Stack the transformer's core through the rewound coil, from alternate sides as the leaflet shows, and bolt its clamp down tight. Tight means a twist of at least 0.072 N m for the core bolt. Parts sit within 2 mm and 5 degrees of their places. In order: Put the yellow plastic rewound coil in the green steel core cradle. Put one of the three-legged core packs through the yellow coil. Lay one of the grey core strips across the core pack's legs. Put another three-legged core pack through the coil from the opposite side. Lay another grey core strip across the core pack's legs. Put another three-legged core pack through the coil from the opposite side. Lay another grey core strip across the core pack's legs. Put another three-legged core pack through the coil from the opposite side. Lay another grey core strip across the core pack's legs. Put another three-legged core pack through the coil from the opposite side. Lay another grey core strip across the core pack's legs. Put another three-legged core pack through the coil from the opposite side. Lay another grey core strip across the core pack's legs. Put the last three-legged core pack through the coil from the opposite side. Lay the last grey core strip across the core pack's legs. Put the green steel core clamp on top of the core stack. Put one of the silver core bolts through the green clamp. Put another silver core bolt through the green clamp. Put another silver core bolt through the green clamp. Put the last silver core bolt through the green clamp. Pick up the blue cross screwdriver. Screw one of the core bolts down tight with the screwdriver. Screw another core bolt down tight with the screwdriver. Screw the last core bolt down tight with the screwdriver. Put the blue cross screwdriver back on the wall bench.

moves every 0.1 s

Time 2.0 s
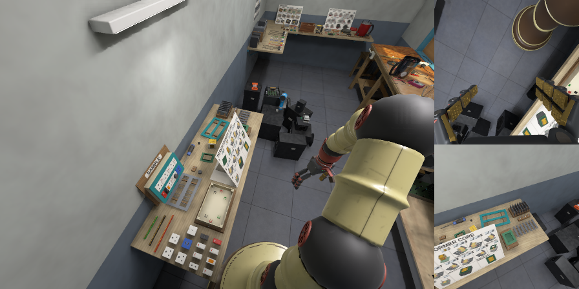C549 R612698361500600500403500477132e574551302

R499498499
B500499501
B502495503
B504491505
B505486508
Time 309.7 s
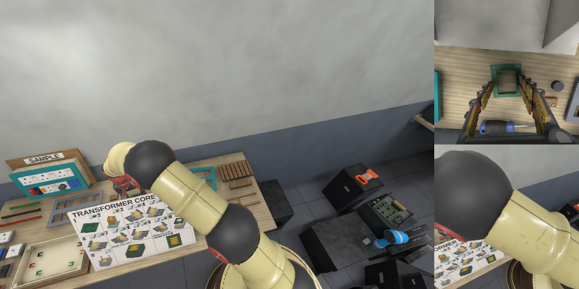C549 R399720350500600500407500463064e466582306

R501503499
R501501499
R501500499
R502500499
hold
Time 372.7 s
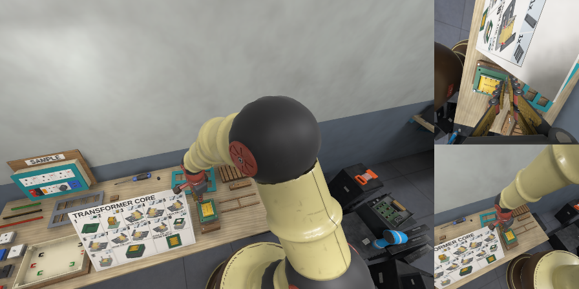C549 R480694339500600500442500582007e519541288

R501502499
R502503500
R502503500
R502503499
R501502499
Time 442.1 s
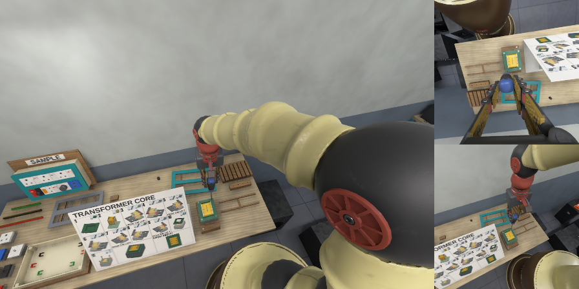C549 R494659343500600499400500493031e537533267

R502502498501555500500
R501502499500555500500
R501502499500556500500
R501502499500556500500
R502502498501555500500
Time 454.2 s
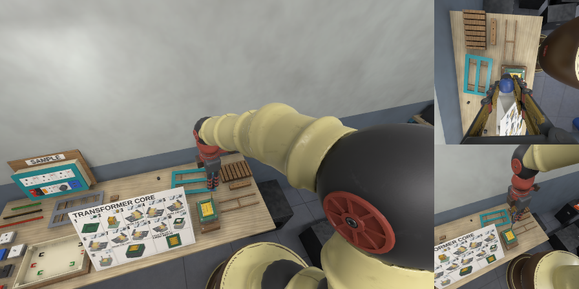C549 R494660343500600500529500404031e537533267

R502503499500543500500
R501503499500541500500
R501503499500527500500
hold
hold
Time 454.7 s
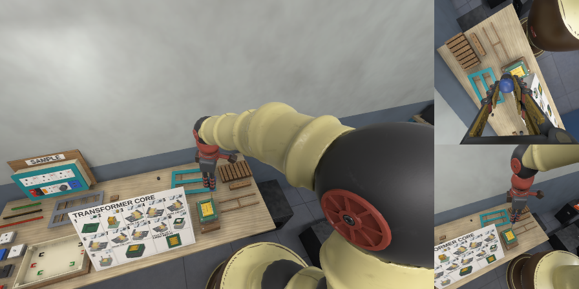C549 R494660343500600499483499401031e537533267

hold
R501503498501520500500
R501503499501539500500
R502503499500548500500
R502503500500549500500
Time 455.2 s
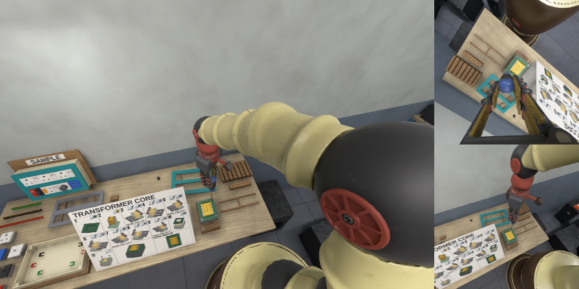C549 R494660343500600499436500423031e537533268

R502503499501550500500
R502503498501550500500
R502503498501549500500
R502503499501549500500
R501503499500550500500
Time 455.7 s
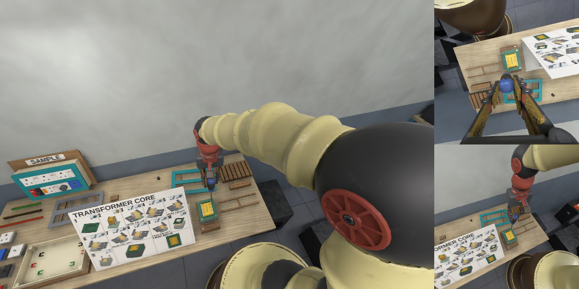C549 R494660343500600499400500499031e537533267

R501503499500547500500
R501503499501530500500
R502503499501512500500
hold
hold
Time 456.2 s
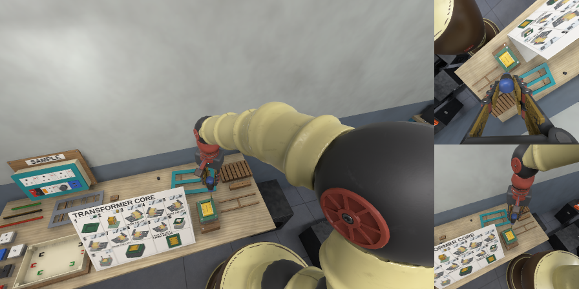C549 R494660343500600499406500534031e537533268

R501503499501519500500
R501503498501539500500
R501503498501549500500
R501503498501549500500
R501503499500549500500
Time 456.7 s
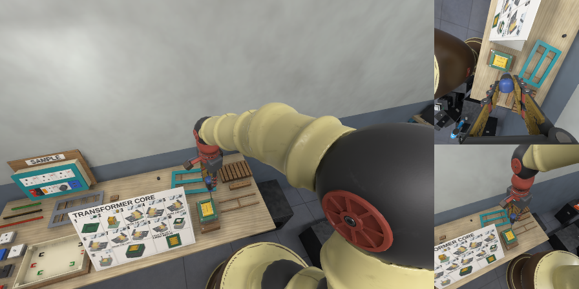C549 R494660343500600500449500586031e537533267

R502502499500549500500
R502502499500550500500
R502502499500550500500
R501502499500549500500
R501503498501546500500
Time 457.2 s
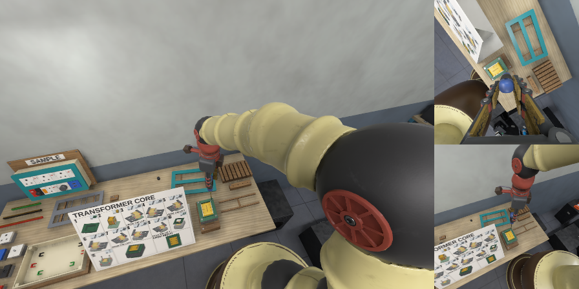C549 R494660343500600500533500594031e537533267

R501503498501530500500
R501502499500512500500
hold
hold
R502498498
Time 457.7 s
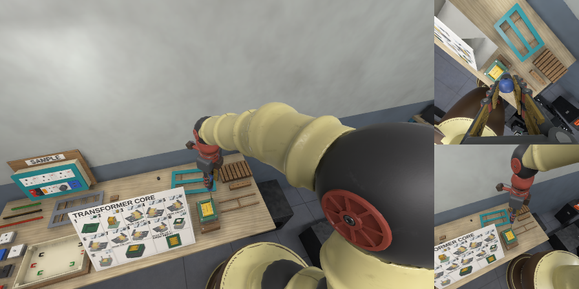C549 R494660343500600500550500587031e537533267

R503494498501497500500
R502493498500479500500
R502494499500459500500
R501497499500448500500
R501498500500446500500
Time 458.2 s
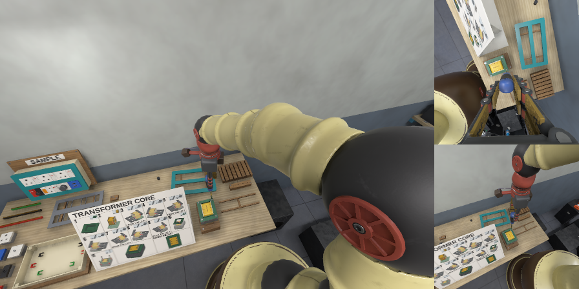C549 R494658343500600500494500600031e538533265

R501498499500445500500
R501498499500445500500
R501499499500446500500
R501499499500446500500
R501498499499446500500
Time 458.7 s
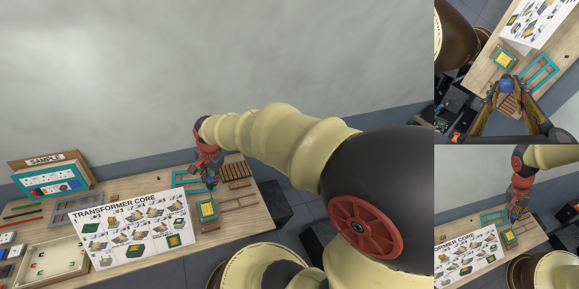C549 R494658342500600500413500550031e538533266

R501498499500445500500
R501498499500445500500
R502498499500446500500
R502498500500446500500
R502499500500446500500
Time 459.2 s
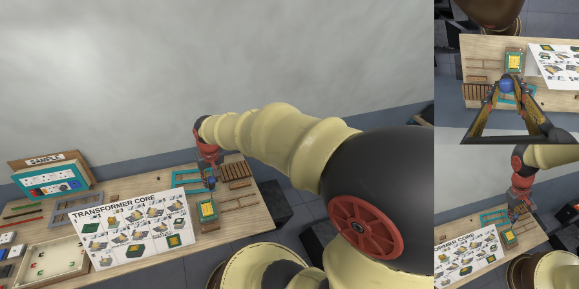C549 R494658342500600500410500456031e538533266

R501499499500445500500
R501498499500445500500
R501498499500445500500
R501498499500446500500
R501498499500446500500
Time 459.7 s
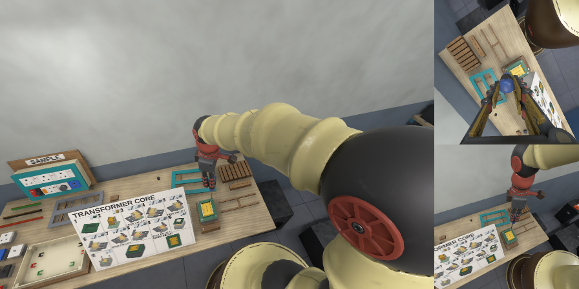C549 R494658342501600500487500401031e538533266

R501498499500446500500
R501498499500445500500
R502498500500445500500
R502498500500445500500
R502499500500449500500
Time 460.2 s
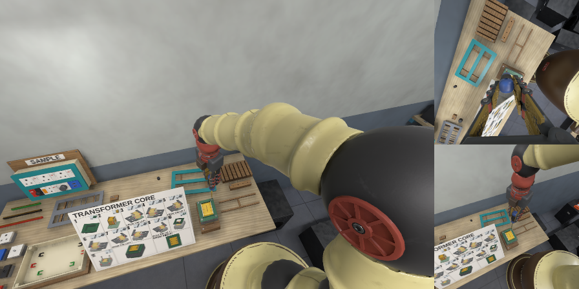C549 R494658343501600500575500434031e538533266

R501501499500468500500
R501504499500488500500
R501505499500498501500
R501505499500502501500
R501503499500517500500
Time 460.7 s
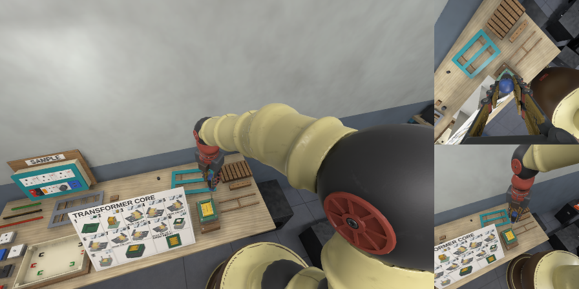C549 R494660343500600500585500447031e537533267

R501503499500533500500
R501503499500541500500
R501503499500543500500
R501503499500543501500
R502503499500543501500
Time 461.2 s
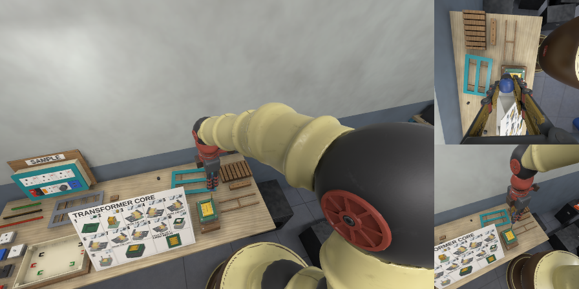C549 R494660343501600500528500404031e537533267

R502503499500543501500
R502502499501541500500
R501502499501527500500
hold
hold
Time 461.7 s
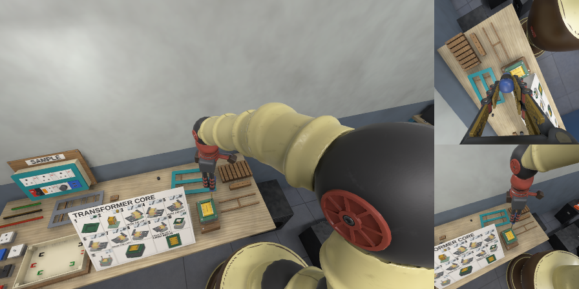C549 R494660343501600500483500402031e537533267

hold
R502503499500520501500
R502503499501539500500
R501503499501548500500
R502503499501549500500
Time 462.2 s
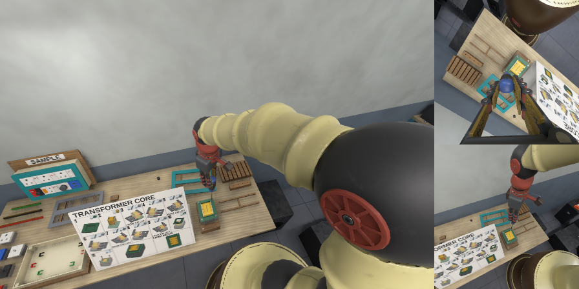C549 R494660343501600499436500423031e537533268

R502502499501550500500
R502502499501550500500
R502503499501549500500
R502503499501549500500
R502503499501550500500
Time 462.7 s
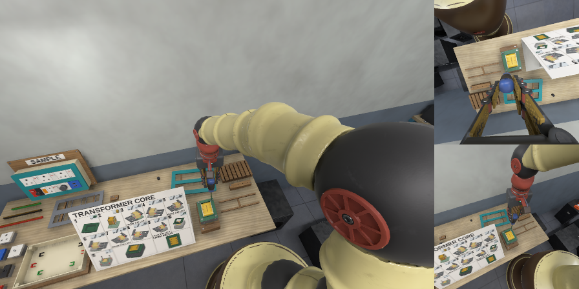C549 R494660343500600499400500499031e537533268

R501503499501547500500
R501503499501530500500
R501503499501512500500
hold
hold
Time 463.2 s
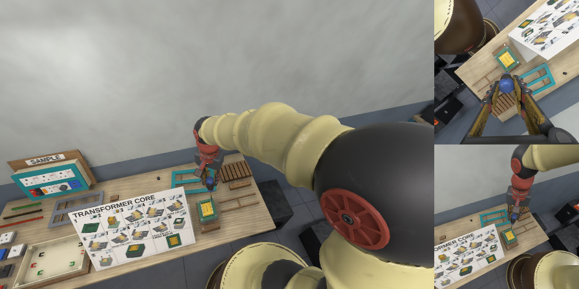C549 R494660343500600499406500534031e537533268

R502503499501520500500
R502503499501539500500
R501503499501549500500
R501502499500550500500
R501503499500550500500
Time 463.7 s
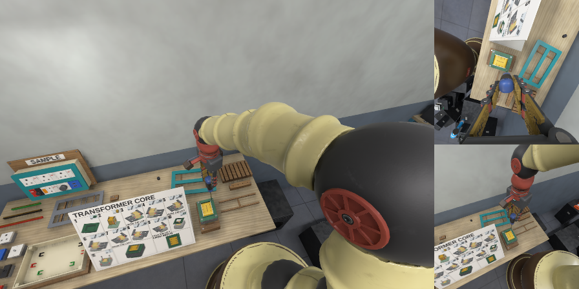C549 R494660343500600499449501586031e537533267

R502503499501550500500
R502503499501550500500
R502503499501550500500
R501503499501550500500
R501503499501548500500
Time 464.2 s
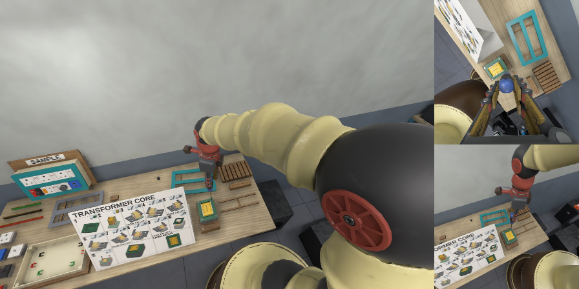C549 R494660343500600500532500595031e537533267

R501503499500532500500
hold
hold
hold
R502499498
R502495498
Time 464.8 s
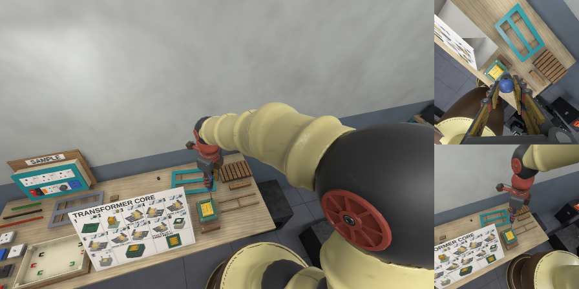C549 R494660343500600500548500587031e537533267

R501492498
R501489499
R501488499
hold
R502493500
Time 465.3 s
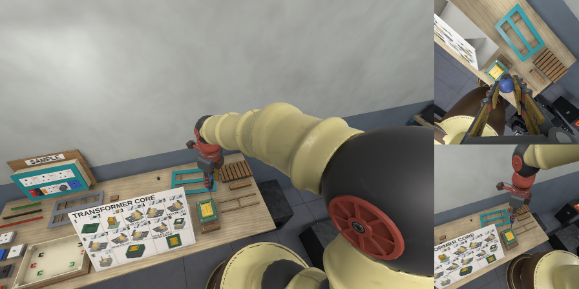C549 R494658342499600499549501587031e539533265

hold
hold
R501494500
R501495500
R501496500
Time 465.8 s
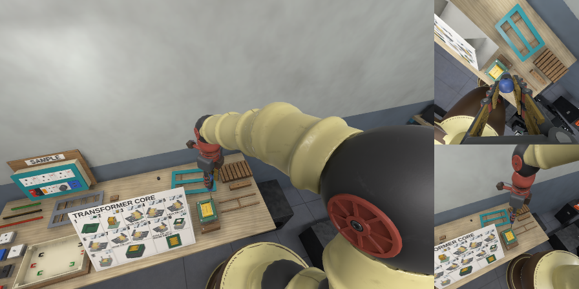C549 R494658342499600499549501587031e538533266

R501497500
R502498500
R502498499
R502498499
R501498499501501500500
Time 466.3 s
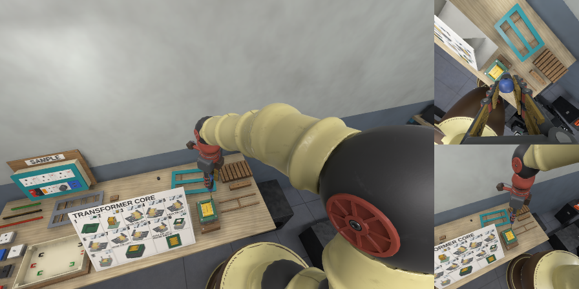C549 R494659343499600500550500587031e538533266

R501498499
R501501498
R501502499
R501502499
R501501499
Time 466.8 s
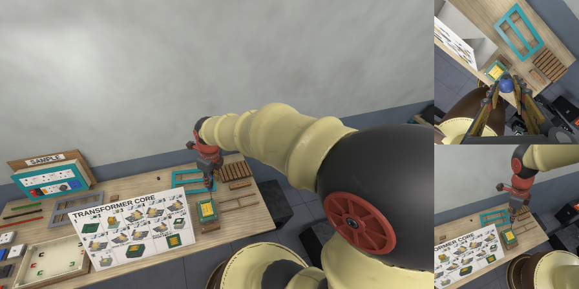C549 R494660343500600500550500586031e538533266

R501502499
hold
hold
R501502499501497500500
R501502499501495500500
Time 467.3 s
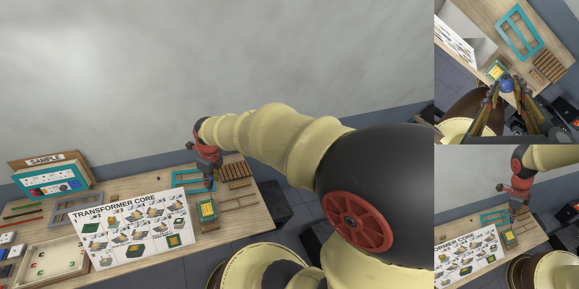C549 R494660343500600500548500588031e537533267

R502501499
R503499499500499501500
hold
R502498499
R502497499
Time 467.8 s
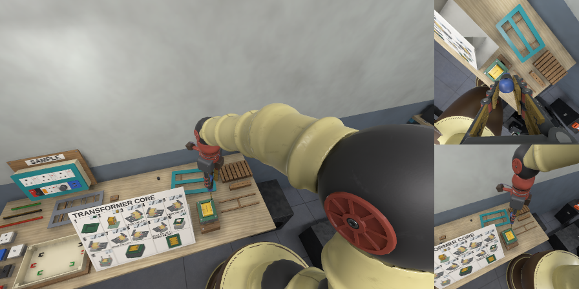C549 R494660343499600500546500589031e538533266

R502496499
R502495499
hold
R501497499
hold
hold
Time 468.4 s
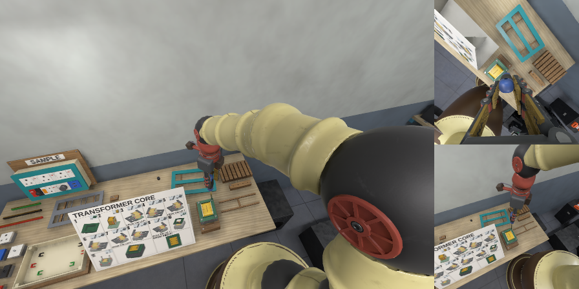C549 R494659343500600500546500589031e538533266

R501492499
R501487499500496500500
R501485499500478500500
R501487499500459500500
R501488499500449500500
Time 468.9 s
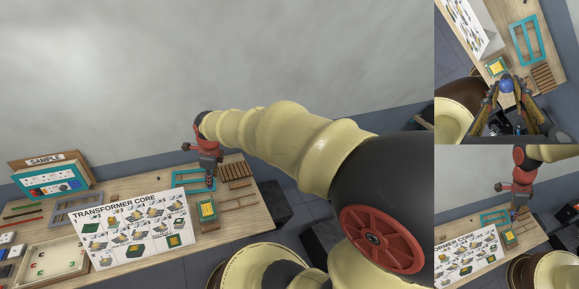C549 R494653343500600500509500600031e539532264

R501489499500446500500
R501492497500446500500
R500494495500446500500
R498496492500446500500
R497497491500446500500
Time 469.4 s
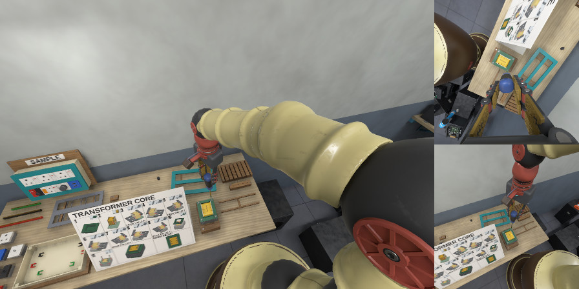C549 R493651340500600500423500563031e540532261

R496498489499446500500
R495498487499446500500
R495498485500446500500
R495498483500446501500
R494499482500446501500
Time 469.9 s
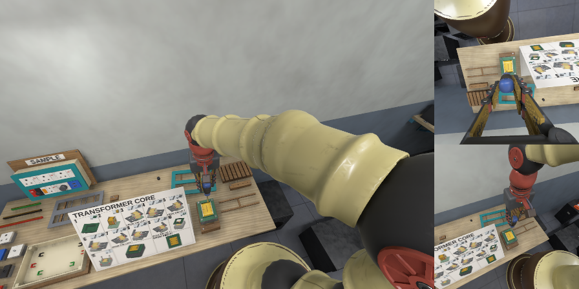C549 R490651333500600500404500471031e542532258

R493498483499447500500
R493498482499446500500
R494499482499446500500
R495499483500446501500
R496498485500446501500
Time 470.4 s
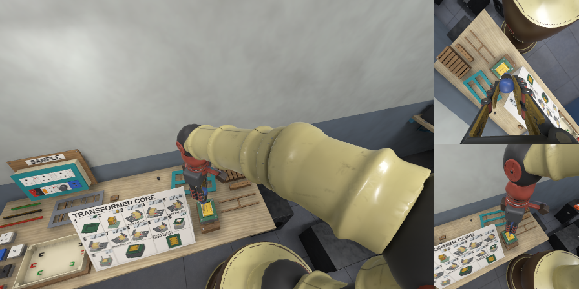C549 R486651325500600500470500405031e545532254

R497498486500446500500
R497499487500446500500
R497499489500446500500
R498499491499446500500
R499500494499446500500
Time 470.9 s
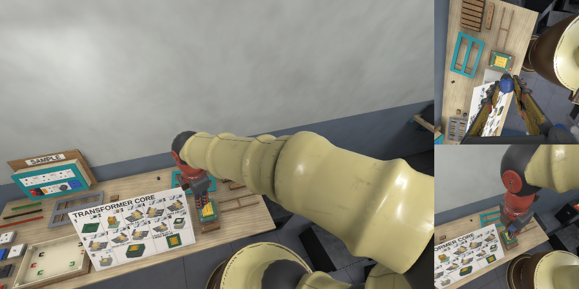C549 R484651320501600500562499421031e547532253

R500501497500446501500
R501502499500446501500
R501503499500446500500
R501505499500446500500
R500505500500450500500
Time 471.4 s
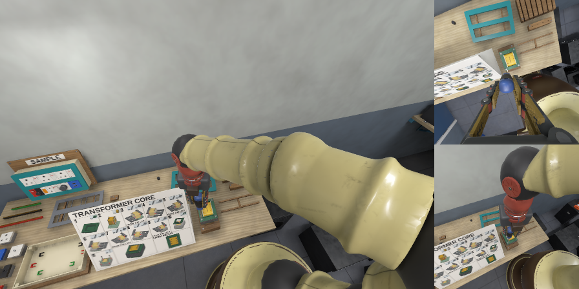C549 R484653319500600500600500497031e546532253

R501505500500468501500
R502505499e496498504
R503503499501498500500
R502500499501500500500
R501499499
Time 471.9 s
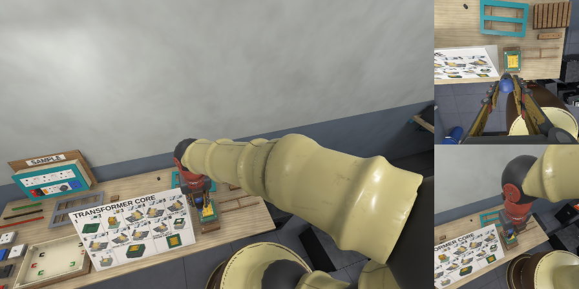C549 R484657319500600501597500525031e545532254

hold
hold
R501499499
R500500499
R500501498500499500500
hold
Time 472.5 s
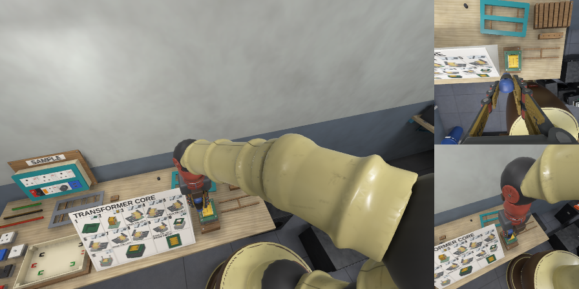C549 R484658319500600500597500526031e545532255

R501501499
R501502500
R502503500
R501502499
R501502499
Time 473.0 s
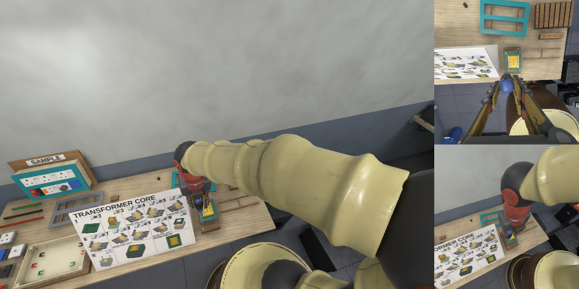C549 R484659319500600501597500526031e544532255

R501502499
hold
R501501499
hold
hold
R502501499
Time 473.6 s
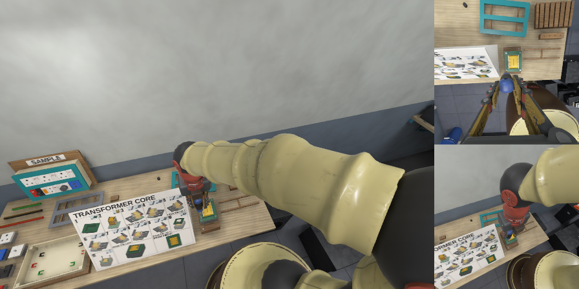C549 R483660320500600501597499526031e543532256

R503502499500504501500
R503502499500522501500
R502502499500542500500
R502502499499552500500
R502502499499555500500
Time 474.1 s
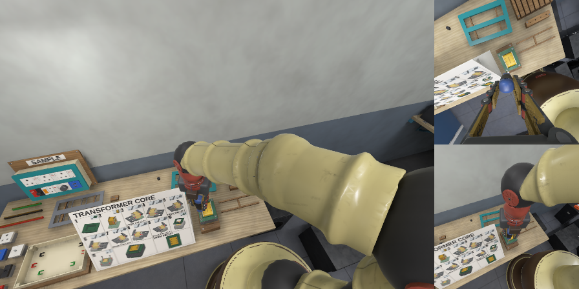C549 R484660320500600501597500478031e543532256

R502502499500555500500
R502502498500555500500
R502502498500555500500
R501502499500555501500
R501502499500555501500
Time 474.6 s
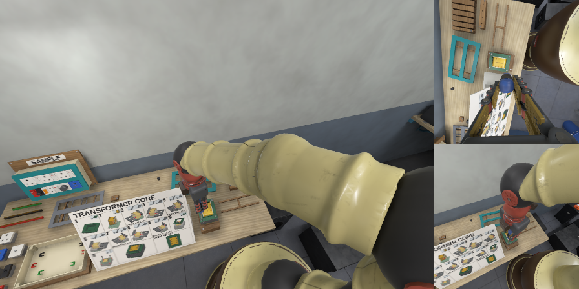C549 R484660319501600500536500407031e543532256

R501502499500556501500
R501502499500556501500
R501502499500555501500
R501502500500555501500
R502502499501555501500
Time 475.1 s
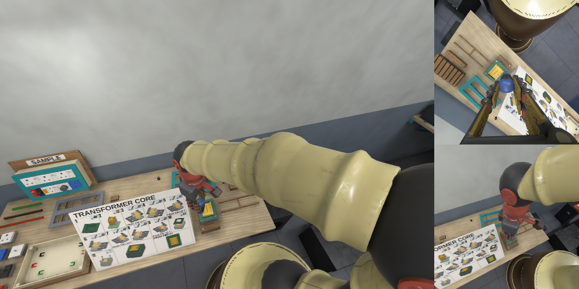C549 R484660319501600499442500419031e543532257

R501502499501555501500
R501501499501555500500
R501501500501555500500
R502501500501555500500
R502501499501556501500
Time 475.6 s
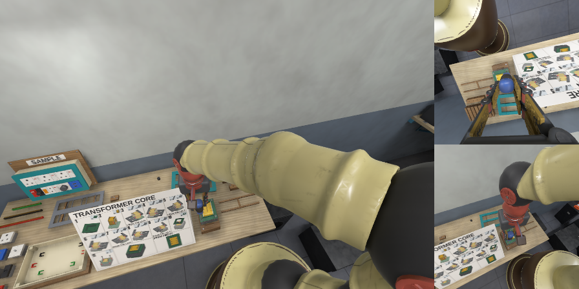C549 R484660319500600499400501503031e543532257

R502502499501556500500
R502502499501555500500
R502502500501555500500
R502502500501555500500
R502502499500555500500
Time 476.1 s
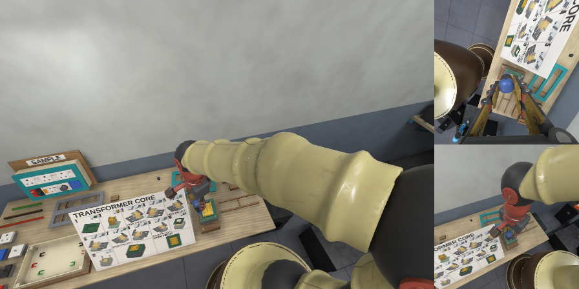C549 R483660320500600499447500585031e543532257

R502502499501555500500
R502502499501555500500
R502501499500555500500
R502501499500552500500
R502501499500534500500
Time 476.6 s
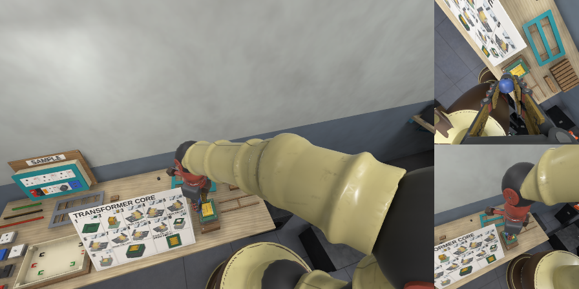C549 R484660320499600500539500592031e543532256

hold
hold
hold
R502497499
R502493498500497500500
R502493499500479499500
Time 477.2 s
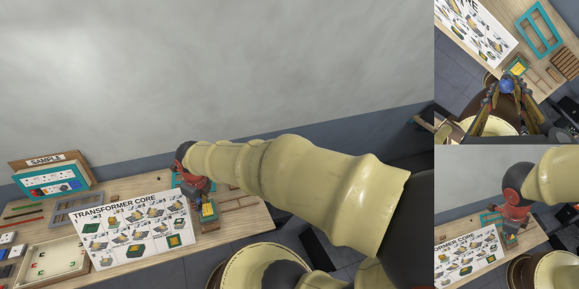C549 R484659319499600500548500588031e544532255

R502495499500459499500
R501498500500448500500
R501499500500446501500
R502499499500446500500
R502498499500446500500
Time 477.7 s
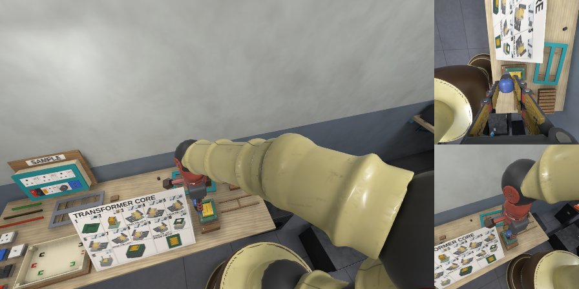C549 R484658319500600500465500594031e544532255

R501498499500445500500
R501498499500445500500
R501498499500446500500
R501498499500446500500
R501499500500445500500
